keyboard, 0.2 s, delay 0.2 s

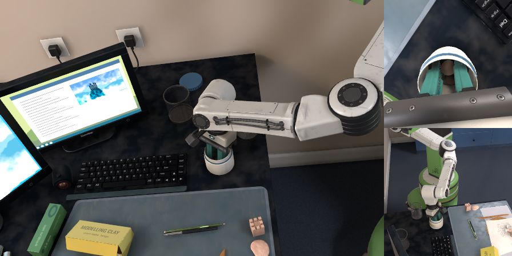R -84 966 695, -12 98 -14, -77 0 64, 24. Camera 993, -12 75 64, 99 16 0

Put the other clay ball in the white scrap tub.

> z3
